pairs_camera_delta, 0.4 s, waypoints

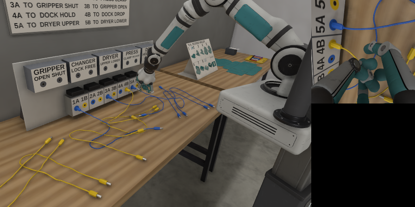R -79 -90 1264, -29 58 76, 5 81 -59, 32, tips 0 29 99, 15 -5 147, 16 22 108, -10 13 146, 14 5 119. Base. Camera 593, 9 -89 -45

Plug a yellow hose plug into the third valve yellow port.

position x=-6 y=+48 z=-96 rotation rx=-9.2 ry=+25.9 rz=+14.3 grip=-1 thumb thumb_x=+0 thumb_y=-1 thumb_z=+2 index index_x=+0 index_y=+0 index_z=+0 middle middle_x=+0 middle_y=+0 middle_z=+0 ring ring_x=+0 ring_y=+0 ring_z=+0 little little_x=+1 little_y=+1 little_z=-2 | base forward=+0 left=+0 turn_left=+0.0
